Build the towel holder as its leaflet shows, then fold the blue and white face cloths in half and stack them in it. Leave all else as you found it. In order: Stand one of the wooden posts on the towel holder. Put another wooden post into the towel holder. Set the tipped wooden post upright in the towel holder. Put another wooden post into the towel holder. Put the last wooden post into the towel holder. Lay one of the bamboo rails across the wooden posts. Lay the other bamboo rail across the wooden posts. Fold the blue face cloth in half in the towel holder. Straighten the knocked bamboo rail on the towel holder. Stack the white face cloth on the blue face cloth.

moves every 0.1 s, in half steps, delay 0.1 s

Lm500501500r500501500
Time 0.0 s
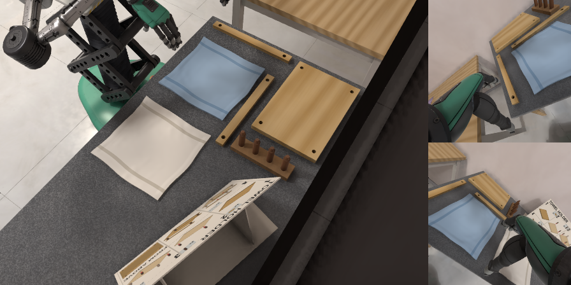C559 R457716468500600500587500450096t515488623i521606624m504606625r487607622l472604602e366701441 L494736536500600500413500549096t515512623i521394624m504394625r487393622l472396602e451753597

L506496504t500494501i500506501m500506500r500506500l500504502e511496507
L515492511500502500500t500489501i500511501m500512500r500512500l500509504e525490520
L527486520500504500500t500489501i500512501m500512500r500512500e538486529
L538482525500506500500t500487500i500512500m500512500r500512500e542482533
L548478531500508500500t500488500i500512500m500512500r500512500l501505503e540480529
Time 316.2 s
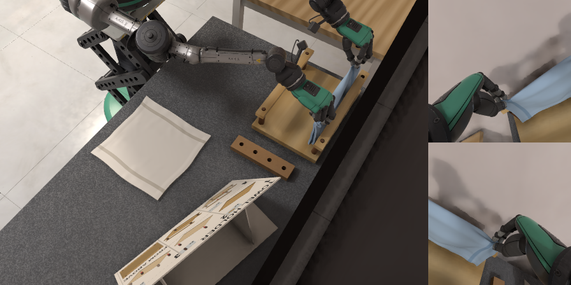C559 R571729398527594481577467445001t515537626i525551626m507554627r490543556l478542551e457696441 L605726447526595481423532555000t515465625i524450626m506452625r490457556l478458551e524703538

R490518505502500504500 L489514509502500504500
R486516507504500506500 L485514511504500506500
R485514509507500508500 L483514511505500508500e507504514
R485512511507500508500 L483512511507500508500
R485512511505500508500 L483512513507500508500
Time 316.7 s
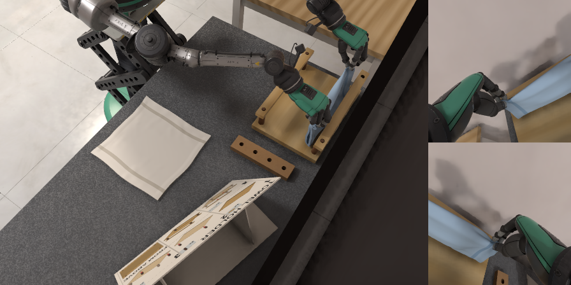C559 R569734400522596484578473444001t515537626i525551626m507554627r490543556l478542551e455699439 L601730449522596484422527556000t515465625i524451625m506452625r490457556l478458551e525705541

R485512511505500508500e491500489 L483512511507500510500
R485512511507500508500 L483514513507500510500
R485510509507500508500 L483512513507500508500t501485496
R485512509507500508500 L485514513505500508500
R485512509507500510500 L487514511505500508500
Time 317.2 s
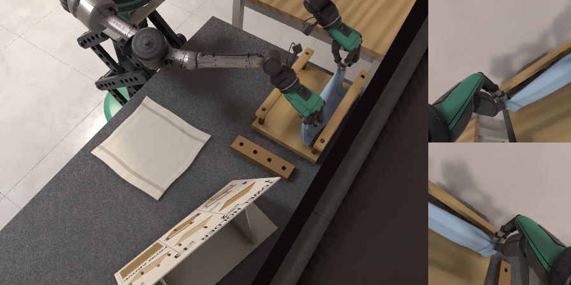C559 R565737403516598489580481443001t515536626i525551626m507554626r490543556l478542551e453699437 L597734453515598490420518557000t515465625i524450626m506452625r490457556l478458551e526707543

R487514511507500510500 L487514511507500508500
R489514511505500508500 L485516511507500508500
R487514509505500508500 L485516511505500508500
R487514509505500508500 L485518511505500508500
R489514509507500508500 L487516511507500508500
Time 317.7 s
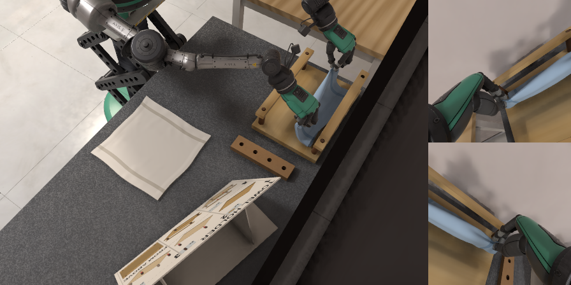C559 R561741405509599494581489442001t515536626i525551626m507554626r490543556l478542551e453700437 L593738455509599494419510558000t515465625i525450626m506451625r490457556l478458551e526709544

R488516507507500508500 L489518509507500508500
R488516507504500506500 L489518509505500508500
R490518507504500506500 L489520509505500508500
R490518507505500508500 L489520509505500508500
R490516507505500508500 L490520507504500506500
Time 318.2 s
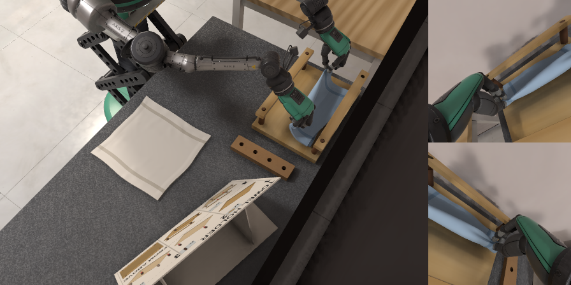C559 R558746407503600498581497442001t515536626i525551626m507554626r490543556l478542551e453702437 L589744458502600499419502558000t515465625i525450626m506451625r490457556l478458551e525711545

R490518507504498506500 L490522507504500506500
R492520507504500506500 L490522507504500506500
R492520507504500506500 L490522507504500506500
R492518507504500506500 L492522507504500506500
R490520507504500506500m499492497 L492524505504500506500
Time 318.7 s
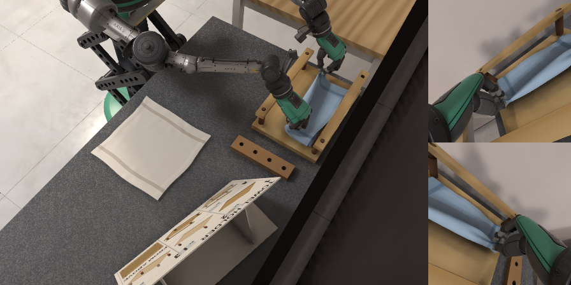C559 R556751409497600502581504442001t515536626i525551626m507553626r490543556l478542551e453703438 L587749460497600503419496558000t515465625i525450626m506451625r490457556l478458551e525712545

R492520507504500506500 L492522505504500506500
R494518504504500506500 L494520502504500506500
R494514502502500506500 L496516502504500504500
R496510502502500504500 L496514502502500504500
hold
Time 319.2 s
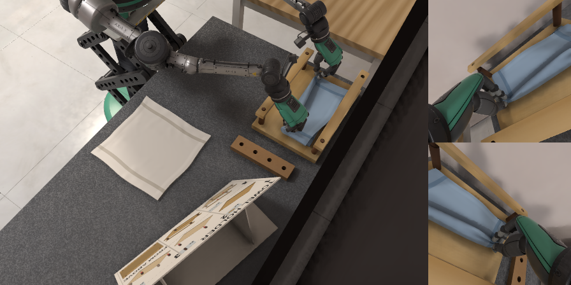C559 R554755410492600506581510442001t515536626i525550626m507553626r490543556l478542551e455703440 L585755461492599506419490558000t515465625i525450626m506451625r490457556l478458551e524713543

R498502500
hold
hold
R500500500
hold
R498498502498500498500 L500498502500500498500
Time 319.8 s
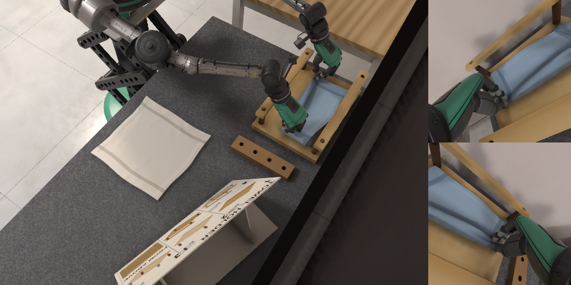C559 R554756410492599506581510442001t515536626i525550626m507553626r490543556l478542551e455704440 L585756461491599506419489558000t515465625i525450626m506451625r490457556l478458551e524713543

R494494502498500496500 L498496504498500496500
R492492505496500494500 L496494504496500494500
R490490507493500492500 L494492504495500492500
R489492509493500492500 L494492506493500492500
R489492509495500492500 L494490506493500492500
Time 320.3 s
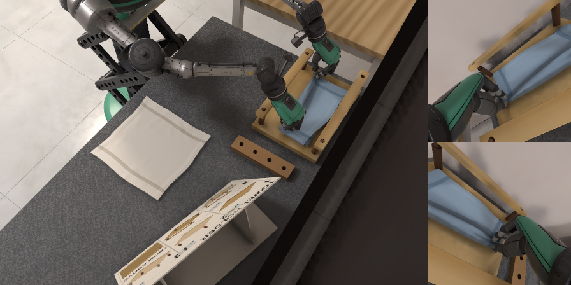C559 R552754411497600502581503442001t515536626i525551626m507553626r490543556l478542551e448707434 L584754462497600503419496558000t515465625i525450626m506451625r490457556l478458551e524716548

R493492509495500492500 L494492506495500492500
R492494507496500494500 L494492504496500494500
R494494502
L498498502498500498500
hold
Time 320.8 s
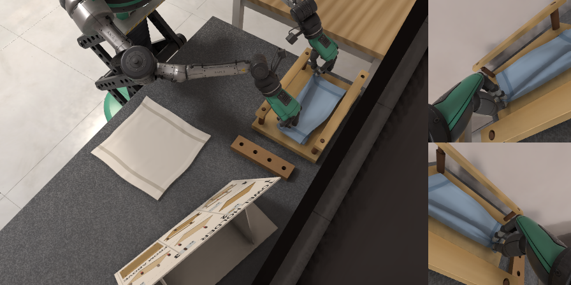C559 R551753413501600499581498442001t515536626i525551626m507553627r490543556l478542551e445709431 L584753463501600499418501558000t515465625i525450626m506451625r490457556l478458551e525719552

hold
L500498500
hold
hold
L500498500
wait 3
R500502500t501515495i498495498m499494496r500500501l501499501 L500502500502500502500t500487496i498505498m500502498l500500501
R500506500502500502500t501505497i499503500m500502498r500499502 L502504498t500495498i500496501m501495500r500502503l501502502
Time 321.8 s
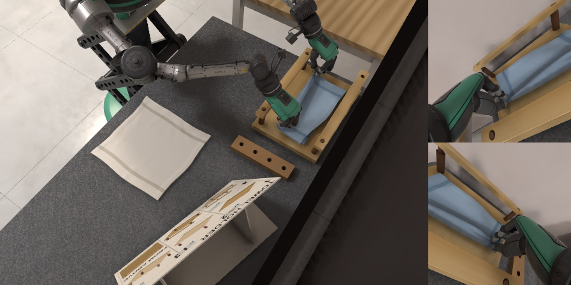C559 R551753413501600499581498442001t515536626i525551626m506553626r490543556l478542551e445709431 L584753463501600500418501558000t515464625i525450626m506451625r490457556l478458551e525719552

Rt500495499i499513501m500511499r500498505l501497505 L502504498502500502500t500504499i499491500m501486500r500501505l501503505
Rt500491499i500517501m500513499r500498508l501498508 Lt499508499i500485500m501484500r500502506l501502507
Rt500489499i499515499m500512499 Lt499511500i500483500m500486500
Rt500493500i499507499m500506500 Lt500506500i500491499m500494500r500500502
R498494502i499501499m500501500r500500502 L500494502i499498499r500500502l500500502
